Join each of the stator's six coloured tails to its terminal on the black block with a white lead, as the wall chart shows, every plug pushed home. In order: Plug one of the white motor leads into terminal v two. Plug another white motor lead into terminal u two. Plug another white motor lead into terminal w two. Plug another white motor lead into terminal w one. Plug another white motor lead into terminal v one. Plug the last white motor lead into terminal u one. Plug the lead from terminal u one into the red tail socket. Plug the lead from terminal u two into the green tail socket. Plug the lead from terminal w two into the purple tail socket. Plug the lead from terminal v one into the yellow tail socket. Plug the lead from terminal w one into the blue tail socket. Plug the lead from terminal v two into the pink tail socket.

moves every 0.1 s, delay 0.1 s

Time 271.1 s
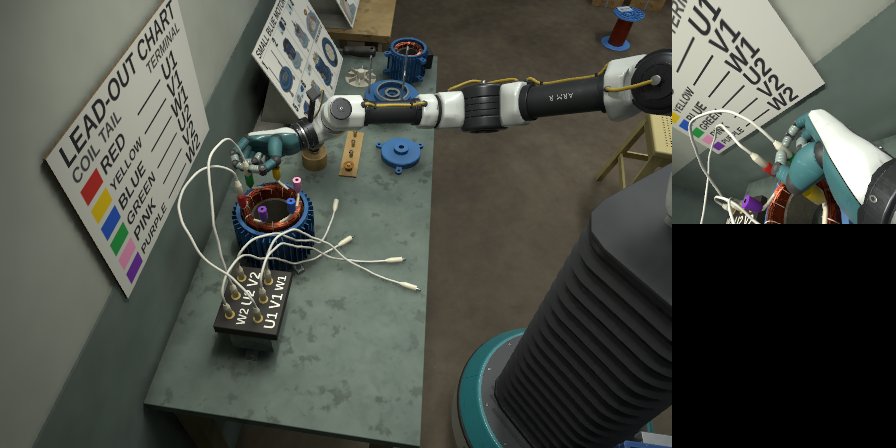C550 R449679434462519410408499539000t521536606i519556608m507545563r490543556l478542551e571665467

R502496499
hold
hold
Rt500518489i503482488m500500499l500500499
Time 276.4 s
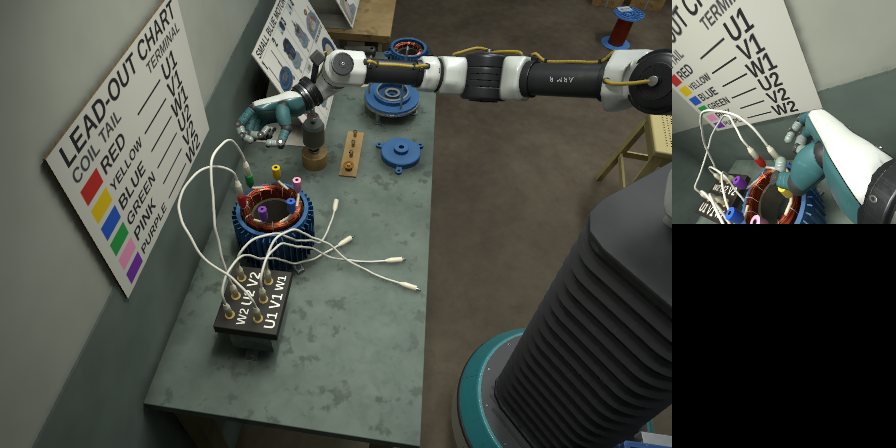C550 R456672445479545413402492519013t518527607i517567608m507543574r490540566l479539559e572653477

R511502501514488502500
R512501500514488502500
R513500500513487502500
R514499499513487502500
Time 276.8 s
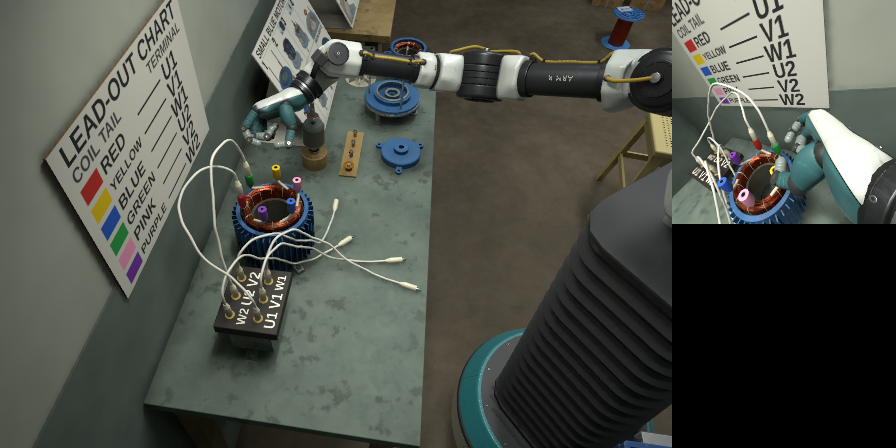C550 R461674445491560421401488502013t518527607i517567608m507543574r490540566l479539559e570652475

R516498497512486502500
R517497495511486503500
R517496494511485503500
R517496493510485503500
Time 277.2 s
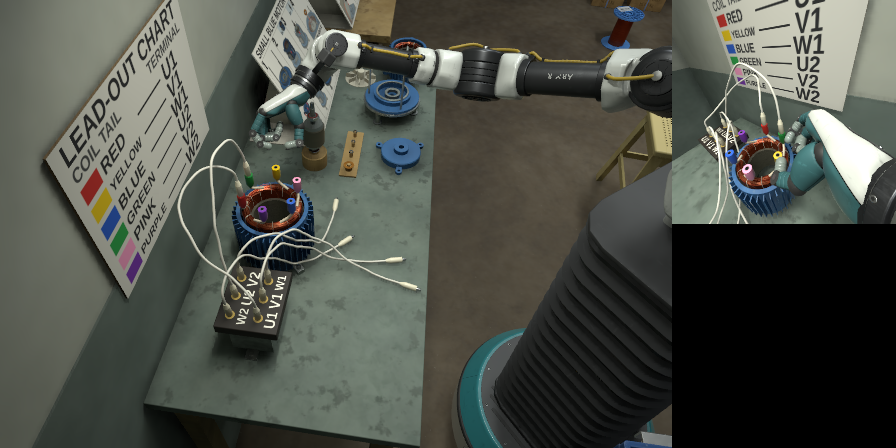C550 R466675445503572431403486481013t518527607i517567608m507543574r490540566l479539559e568650475

R518496491509485503500
R518496490509484504500
R519496490509484504500
R520496489508484504500
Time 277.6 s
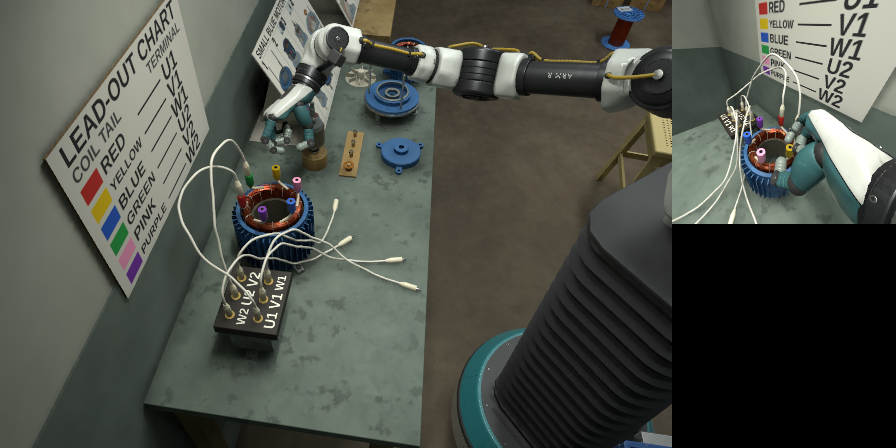C550 R473674442513581443410485459013t518527607i517567608m507543574r490540566l479539559e568649474

R520498489508484504500
R520499488507483504500
R520500488507483503500
R521500488506483503500
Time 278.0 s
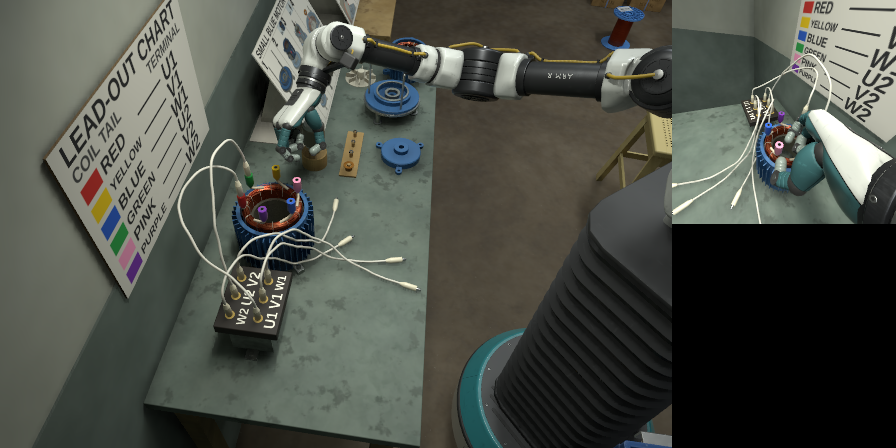C550 R481675438520587455423486438013t518527607i517567608m507543574r490540566l479539559e568649474

R521501489506483504500
R521503490506483504500
R521504490506483504500
R521506490505483504500
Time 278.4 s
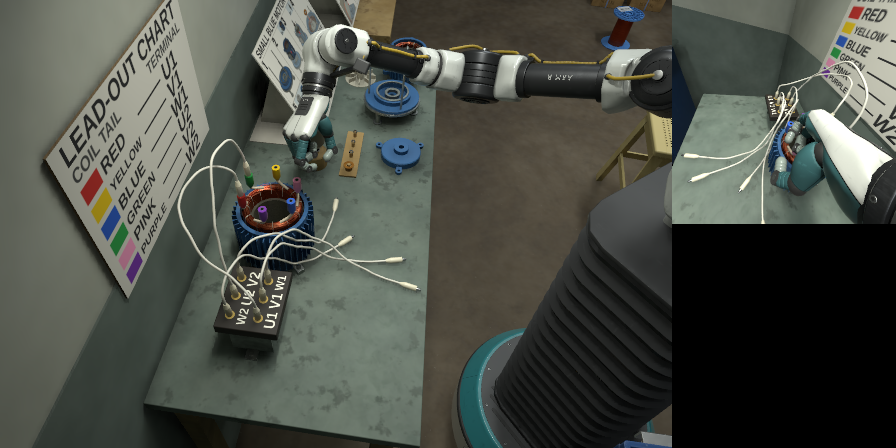C550 R488676435524592468440488421013t518527607i517567608m507543574r490540566l479539559e568650473

R521508490505483504500
R520510491505483504500
R521514492505483505500
R521518494504483505500
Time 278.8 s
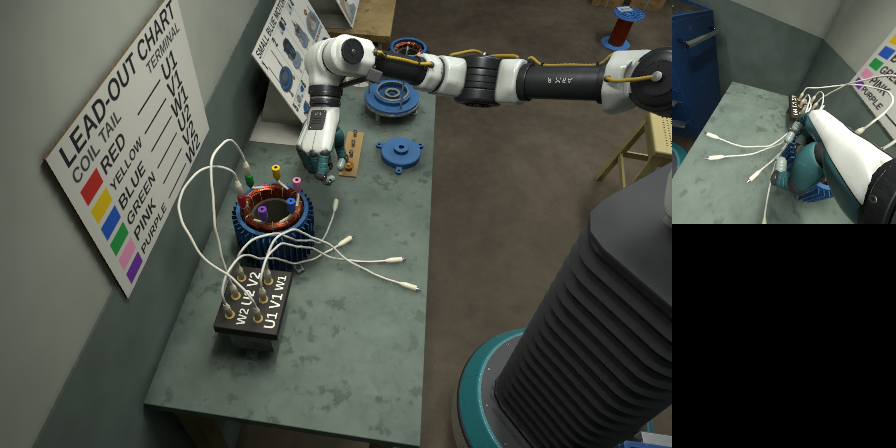C550 R496680432524595481461492408013t518527607i517567608m507543574r490540566l479539559e568653473

R519524496504483506500
R516529498504483507500
R513534500503484508500
R511537500502485509500
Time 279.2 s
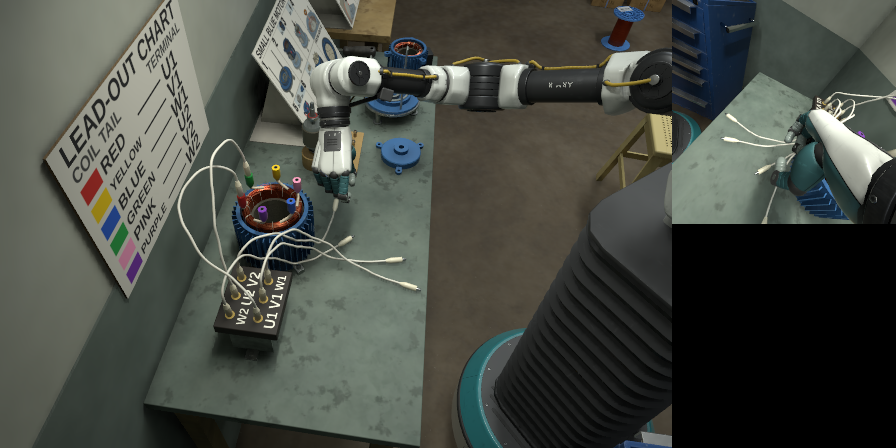C550 R502691431519598491484494402013t518527607i517567608m507543574r490540566l479539559e571657473

R508538500502486510500
R506536499501486511500
R506532497501486512500
R505529495500487511500
